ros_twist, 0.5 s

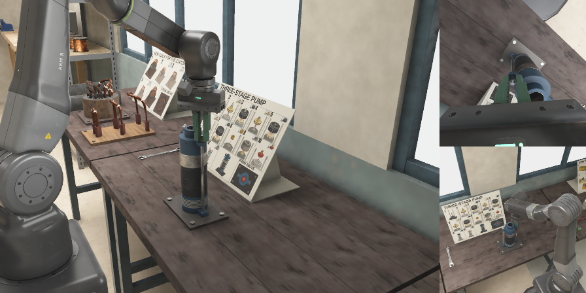R 493 104 243, 0 0 -100, -66 75 0, 12. Base. Camera 32 -769 606, 47 80 -37, 86 -51 0

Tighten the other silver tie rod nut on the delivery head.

twist: {linear: {x: 0.000, y: 0.000, z: 0.000}, angular: {x: 0.00, y: 0.00, z: 0.01}}
gripper: {position: 0.027}
cmd_vel: {linear: {x: 0.000, y: 0.000}, angular: {z: 0.000}}
